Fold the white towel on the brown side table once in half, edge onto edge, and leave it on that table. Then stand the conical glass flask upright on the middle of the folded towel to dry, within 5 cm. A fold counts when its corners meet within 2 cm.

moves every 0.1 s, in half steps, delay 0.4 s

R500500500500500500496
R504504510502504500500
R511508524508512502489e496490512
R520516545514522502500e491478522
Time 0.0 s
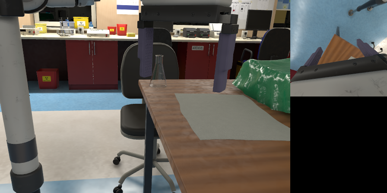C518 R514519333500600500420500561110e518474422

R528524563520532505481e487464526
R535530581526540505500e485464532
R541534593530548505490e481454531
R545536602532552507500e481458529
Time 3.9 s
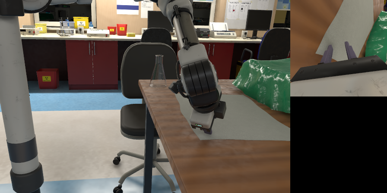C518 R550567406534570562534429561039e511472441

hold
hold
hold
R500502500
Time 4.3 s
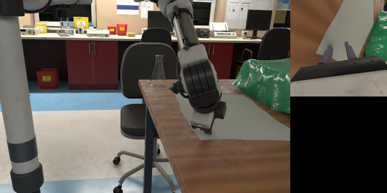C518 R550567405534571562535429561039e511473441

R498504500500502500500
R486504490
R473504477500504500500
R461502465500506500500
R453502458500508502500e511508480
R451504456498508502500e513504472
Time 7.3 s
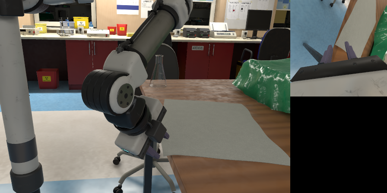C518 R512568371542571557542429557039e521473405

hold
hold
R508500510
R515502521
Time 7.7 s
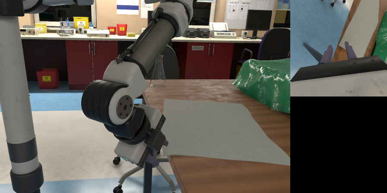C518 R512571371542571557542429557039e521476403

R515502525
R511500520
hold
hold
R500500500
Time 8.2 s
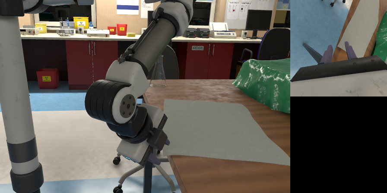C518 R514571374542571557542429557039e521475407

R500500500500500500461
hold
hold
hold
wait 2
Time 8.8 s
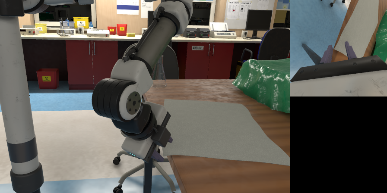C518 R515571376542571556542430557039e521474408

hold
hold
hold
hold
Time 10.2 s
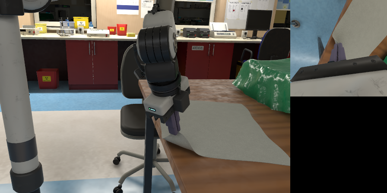C518 R523562384523593529559463572001e509459440

R562500570486502512500e465522543
R562500570488500510500e475526531
R564502568490498508500e483524521
R564504568492496508500e494530514
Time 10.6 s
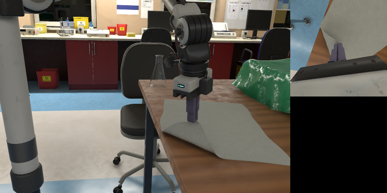C518 R536560398508599510564487576001e494458460

R564508568492492506500e498532510
R564508570492490506500e502532506
R555510576492486506500e500532506
R543506582490480506500e496532510
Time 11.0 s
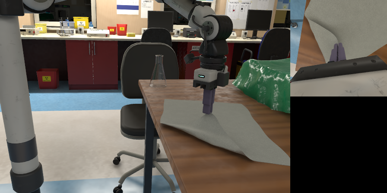C518 R549561412501600502564498577001e488463467

R517504587488470508500e475528523
R495500588484460507500e461524533
R475500581482454507500e449518538
R465500575480450507500e441516540
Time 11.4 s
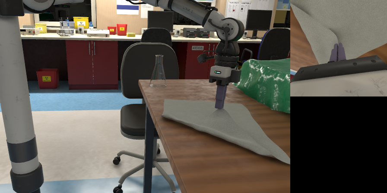C518 R562563430495600494555508583001e488472470

R456500571480446505500e426514544
R450500570478446503500e418512543
R442500568478448501500
R436500562480448499500
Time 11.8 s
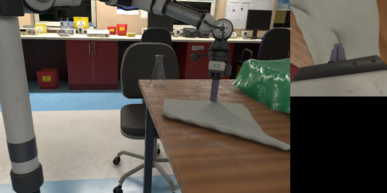C518 R558563447494598479526522594001e478476477

R432500552480448497500
R434502544476450495500e383516526
R435508534474450493500e381522518
R437516528474452489500e384528510
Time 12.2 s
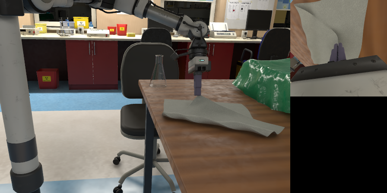C518 R548563460502594465493535593001e464478484

R443520520476458487500e388538500
R453516516480464487500
R466512509486474492500
R476514505490482494500
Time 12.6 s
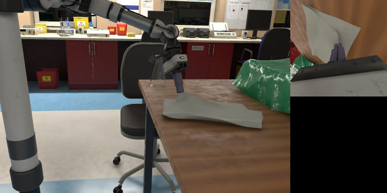C518 R534564468521586455463550578001e440481490

hold
R496502500
hold
hold
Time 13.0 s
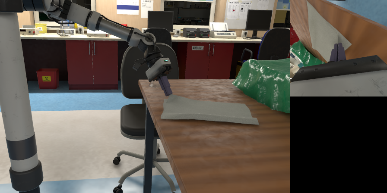C518 R526567471539578451451563561001e419488489

hold
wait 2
R498500502
R496502504500500500517
hold
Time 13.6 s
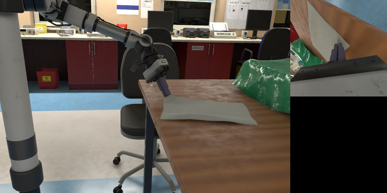C518 R525568471541577451450564559001e416490488

hold
hold
hold
hold
R498498502
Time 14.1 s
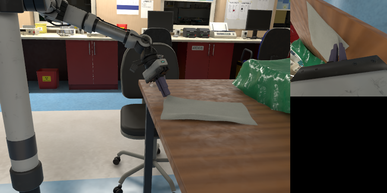C518 R524568472541577451450564559012e416490488

R488490514
R479476525504500500512
R475450531512500498500
R475426533522500495529
R479406539532500493500e458402489
R478400547540500493540e463390483
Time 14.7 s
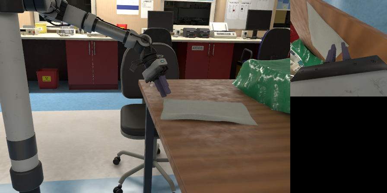C518 R523566474541577451450564559018e413489488

R476412569544500494530e461402477
R471428593546500492529e461430475
R468436607546502492500e461442473
R470438607546502492511e463452473
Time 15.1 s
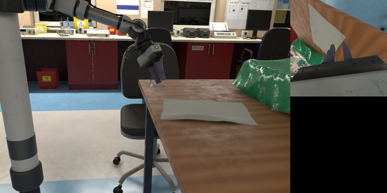C518 R518553481544582463452556568031e407477487

R471442601542500491500e467462475
R475450591540500491505
R485474574536500493500e480494489
R498498554532500493500e490516500
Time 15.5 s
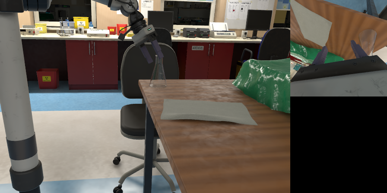C518 R512534501549587495456530584081e397458480

R507514532522500495500e498518504
R509520516514500496500
R506514506508500498500
hold
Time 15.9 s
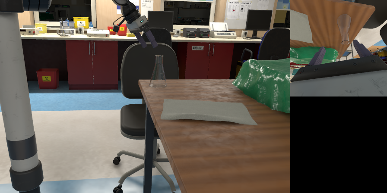C518 R507526519554582519457508590090e393456478

R500500500
hold
R502502500
R512516504
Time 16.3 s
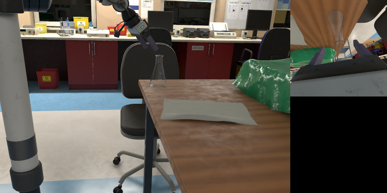C518 R509529522556579526457500590090e393458478

R524532511
R535550519
R541558523e547536528
R541558521e549538526
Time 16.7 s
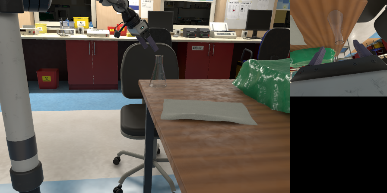C518 R509530523556579527457500590090e393458478

R537552517e541532519
R528540513
R518526509
R508512506
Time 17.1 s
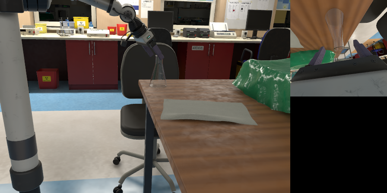C518 R517540526556579526457500590090e401464483

hold
hold
hold
R500500500500500500460
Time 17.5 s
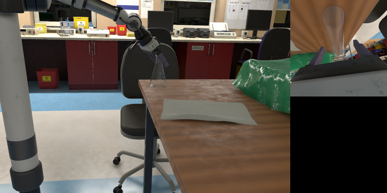C518 R522548529555579526457500590090e408470486

R500500500500500500460
R500500500500500500460
hold
R500500500500500500460
R500500500500500500460
R500500500500500500460
R500500500500500500460
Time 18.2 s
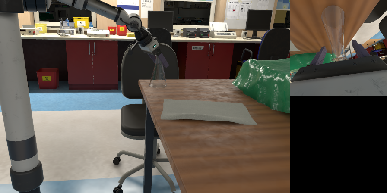C518 R522548529555579527457500590076e408470487

R500500500500500500460
R500500500500500500490
R500490498500500500490
R500472498500500500490
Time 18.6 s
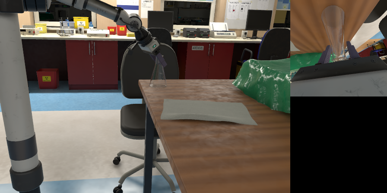C518 R522548529555579527457500590043e408470487

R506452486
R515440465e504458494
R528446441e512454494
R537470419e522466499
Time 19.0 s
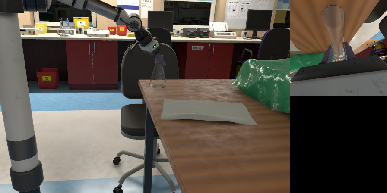C518 R522548529555579527457500590036e408470486

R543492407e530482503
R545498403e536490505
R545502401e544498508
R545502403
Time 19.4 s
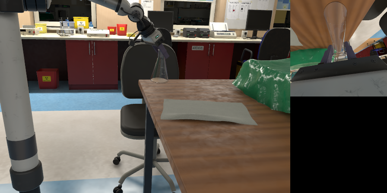C518 R525537522556579527457500590038e408463485

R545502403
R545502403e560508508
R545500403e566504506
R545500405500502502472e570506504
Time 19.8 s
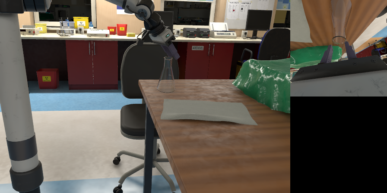C518 R534535502556578527457499590039e415460486

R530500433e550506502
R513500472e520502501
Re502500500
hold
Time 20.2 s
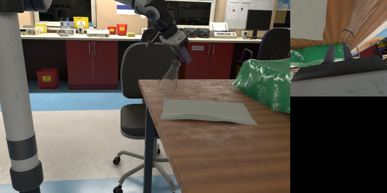C518 R545535480556578527457500590026e431462488

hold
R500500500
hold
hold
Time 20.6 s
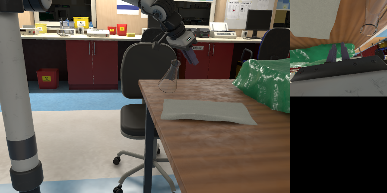C518 R548535473555579527457500590007e434462488

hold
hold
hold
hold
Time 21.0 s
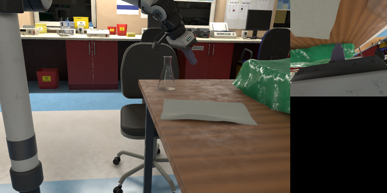C518 R548535473555579527457500590000e434462488

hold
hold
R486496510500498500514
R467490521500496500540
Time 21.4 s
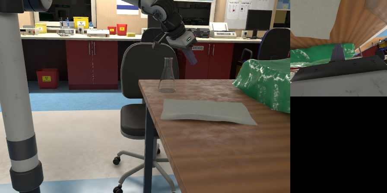C518 R548535473555579527457500590000e434462488

R447484534500496500540e440482494
R434480546500494500540e424474489
R428480556500492500540e414476485
R426484563500492500540e413482481
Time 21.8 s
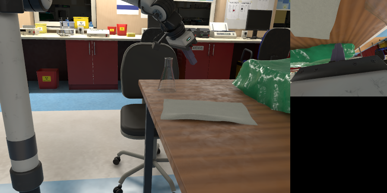C518 R546535475555579527456499590000e430462488

R434488568498492500540e423484479
R444492570500492500540e439486480
R456496565500492500536e455492484
R464500553500494500525e466498489
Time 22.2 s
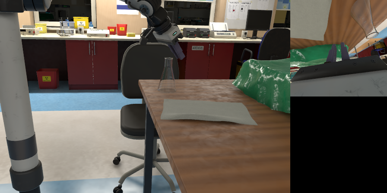C518 R534531483554579529453499588022e418458486

R477500539500496500500e478500493
R485500526e488496494
R494500512e494500498
R498500506e498502500
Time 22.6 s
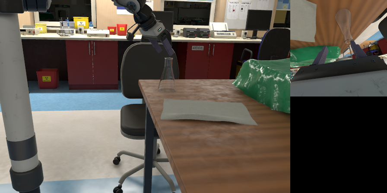C518 R522529497553579532448500586079e404455482

R500500502
hold
hold
R510516506
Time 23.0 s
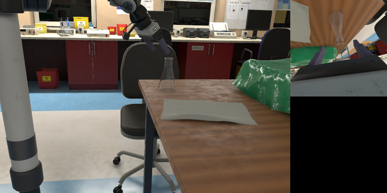C518 R518529503552579533447500585090e401455481

R521534517
R533552525e537536521
R539560527e545544524
R539560527e543546521
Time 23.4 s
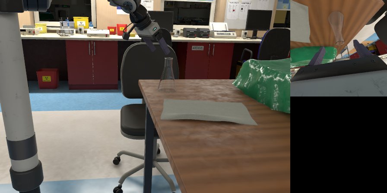C518 R519530504552579533447500585090e402456482

R535554523e539542517
R525540517
R518524511
R508512506
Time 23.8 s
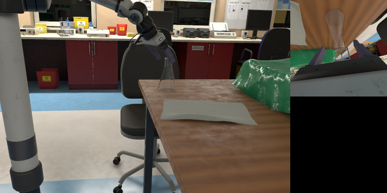C518 R526542509552579533447500585090e410465486

R504506502
hold
R500500500
hold
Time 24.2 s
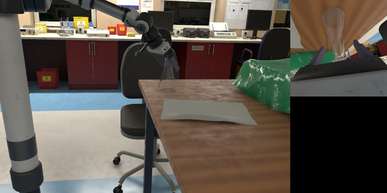C518 R531548512552579533447500585090e415470488

hold
R500500500500500500460
R500500500500500500460
R500500500500500500460
R500500500500500500460
R500500500500500500460
R500500500500500500460
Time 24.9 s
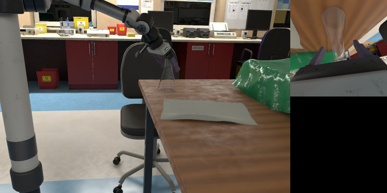C518 R531549512552579533447500585090e415470488

R500500500500500500460
R500500500500498500462
hold
R500500500
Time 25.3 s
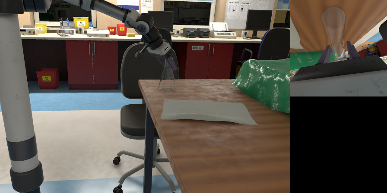C518 R531549512552579533447500585044e415470488

hold
hold
R500482498
R504462490
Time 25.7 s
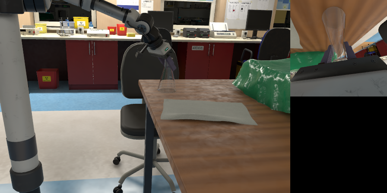C518 R531549512552579533446500584037e415471488

R515454466e510472498
R528462439e522474501
R537478419e538486503
R541492411500502500500e546502506
R541498411e554508506
R541500409e558510506
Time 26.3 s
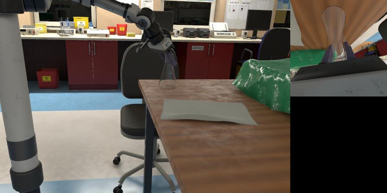C518 R532543509552579533446500584036e415467488

R541498409e562512504
R541498409e570508500
R541500409e576508497
R541500411e576510495
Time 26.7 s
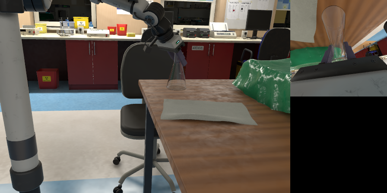C518 R541540489552579533446500584036e428467489

R541500413e578510491
R539502417e579510487
R532512429e569514486
R524524447e557520486
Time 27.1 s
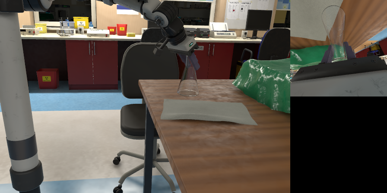C518 R549539472552579533446500584036e439468489

R513528472
R504526488
R500514496
R500506500
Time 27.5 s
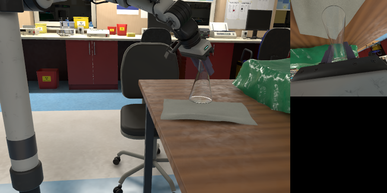C518 R557541455552579533446500584036e455471487

hold
hold
hold
R500504500
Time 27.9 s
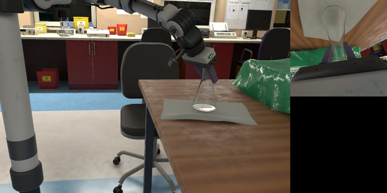C518 R559546451552579533447500584036e459474486

R500508500
R500510500
R500510500
R500512500
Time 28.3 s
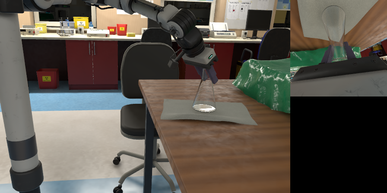C518 R559546451552579533447500584036e459474486

R500500500
hold
hold
hold
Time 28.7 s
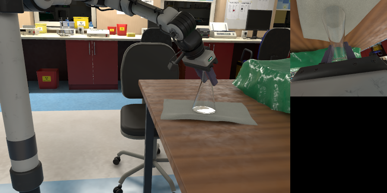C518 R559548451552579533447500585036e459476486

hold
hold
R500500500500500500530
hold
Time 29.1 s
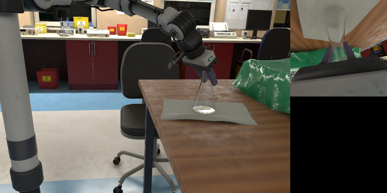C518 R559548451552579533446500584036e459476486

hold
hold
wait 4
R498498498
R490486494
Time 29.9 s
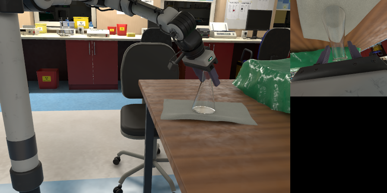C518 R559548451552579533447500584066e459476486

R480468487
R469446481e480464503
R461428475e476448501
R461416475
R465414477
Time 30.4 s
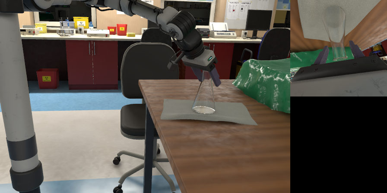C518 R557546450552579533446500584066e458474486

R473422483e478452495
R480432489e482458493
R488448494e488468494
R494466494
